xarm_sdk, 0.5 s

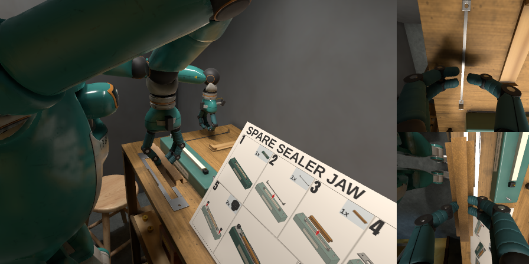R 290 -60 147, 0 0 -100, 98 18 0, 13, tips 0 -15 145, 12 14 145, -12 14 145. L 565 316 37, 1 0 -100, 17 -98 0, 12, tips 0 15 129, 12 -14 131, -12 -14 131. Base. Camera 182 -606 486, 31 85 -42, 94 -32 5
right.set_servo_cartesian([290.1, -60.4, 147.1, 179.9, 0.1, 100.6])
right.set_gripper_position(86)
right.move_thumb(0.0, -15.4, 144.7)
right.move_index(11.5, 14.4, 145.3)
right.move_middle(-11.5, 14.4, 145.3)
left.set_servo_cartesian([564.7, 316.3, 37.4, 179.9, -0.3, 10.1])
left.set_gripper_position(80)
left.move_thumb(0.0, 15.2, 129.2)
left.move_index(11.5, -13.6, 130.6)
left.move_middle(-11.5, -14.0, 130.8)
base.move(0.0, 0.0, 0.0)

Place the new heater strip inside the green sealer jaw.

right.set_servo_cartesian([290.0, -60.4, 147.2, 179.9, 0.1, 100.6])
right.set_gripper_position(0)
right.move_thumb(0.0, 20.4, 121.2)
right.move_index(11.5, -10.8, 132.9)
right.move_middle(-11.5, -10.8, 133.0)
left.set_servo_cartesian([563.8, 316.6, 22.7, 179.9, -0.3, 10.1])
left.set_gripper_position(82)
left.move_thumb(0.0, 15.6, 129.3)
left.move_index(11.5, -13.0, 130.2)
left.move_middle(-11.5, -13.8, 130.7)
